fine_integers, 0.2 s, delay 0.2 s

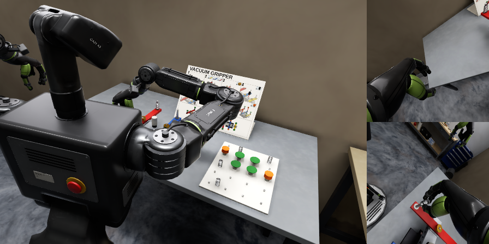R 351 56 173, 0 0 -100, -5 100 0, 9, tips 15 35 124, 23 60 125, 6 58 125, -10 43 56, -22 42 51. L 328 422 265, 0 0 -100, -100 0 0, 42, tips 15 -19 124, 23 -76 125, 6 -76 125, -10 -40 66, -21 -39 59. Base. Camera -358 -343 660, 83 18 -53, 25 -97 6
35089,5584,17345,774,-31383,-44,909,1511,3481,12387,2333,6021,12520,578,5759,12456,-1035,4313,5568,-2185,4180,5087,32834,42184,26473,22247,-22174,-5,4218,1507,-1856,12436,2330,-7579,12530,606,-7568,12520,-984,-4022,6570,-2115,-3871,5935,0,0,0

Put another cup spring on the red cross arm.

35080,5572,16495,781,-31380,-34,0,1588,4201,12175,2235,5470,12344,581,5523,12347,-1059,4346,5546,-2142,4175,5084,32840,42200,26476,22250,-22176,-7,4257,1496,-1867,12436,2327,-7583,12528,609,-7564,12523,-988,-4025,6587,-2161,-3870,5933,-1,2,2
